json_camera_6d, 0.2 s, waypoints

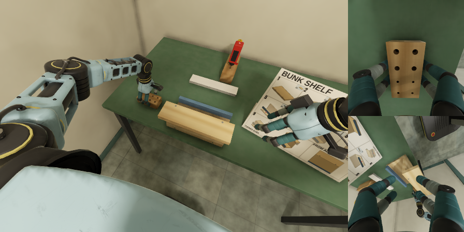R 261 30 420, -25 21 94, -81 49 -32, 40, tips 19 -28 131, 19 28 131, -19 28 131, -19 -28 131. L -134 -95 831, 0 55 83, -43 75 -50, 53, tips 19 34 130, 19 -35 131, -19 -35 131, -19 34 131. Base. Head 27 56. Camera 671, 0 -55 -83
{"right": {"position": [0.261, 0.030, 0.420], "rotation": [0.533, 0.844, -0.052, -0.809, 0.491, -0.323], "gripper": 0.040, "thumb": [0.019, -0.028, 0.131], "index": [0.019, 0.028, 0.131], "middle": [-0.019, 0.028, 0.131], "ring": [-0.019, -0.028, 0.131]}, "left": {"position": [-0.134, -0.095, 0.831], "rotation": [0.905, 0.356, -0.234, -0.426, 0.754, -0.500], "gripper": 0.053, "thumb": [0.019, 0.034, 0.130], "index": [0.019, -0.035, 0.131], "middle": [-0.019, -0.035, 0.131], "ring": [-0.019, 0.034, 0.131]}, "base": [0.000, 0.000, 0.000], "head": [0.465, 0.984]}

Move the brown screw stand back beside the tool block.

{"right": {"position": [0.261, 0.030, 0.420], "rotation": [0.533, 0.844, -0.052, -0.809, 0.491, -0.323], "gripper": 0.040, "thumb": [0.019, -0.028, 0.131], "index": [0.019, 0.028, 0.131], "middle": [-0.019, 0.029, 0.131], "ring": [-0.019, -0.028, 0.131]}, "left": {"position": [-0.133, -0.101, 0.820], "rotation": [0.905, 0.356, -0.234, -0.426, 0.754, -0.499], "gripper": 0.038, "thumb": [0.019, 0.005, 0.121], "index": [0.019, 0.011, 0.112], "middle": [-0.019, 0.010, 0.113], "ring": [-0.019, -0.010, 0.112]}, "base": [0.000, 0.000, 0.000], "head": [0.464, 0.984]}
